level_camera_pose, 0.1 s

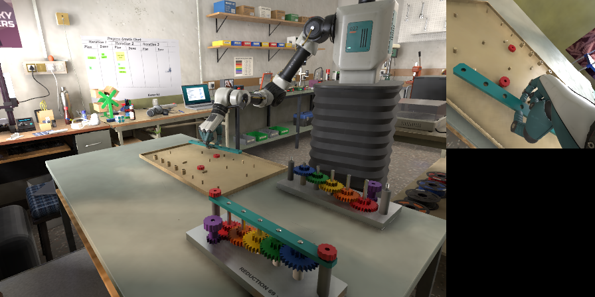R -49 318 1028, 0 100 -1, -63 -1 -78, 9, tips 18 30 107, 18 62 108, 6 45 63, -10 42 56, -22 42 51. Base. Camera 1160, -1 30 95, 100 3 0
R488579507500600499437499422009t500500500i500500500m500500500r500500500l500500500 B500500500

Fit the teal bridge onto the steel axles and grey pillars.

R487578507500600499437499422000t499503497i501494498l501499501
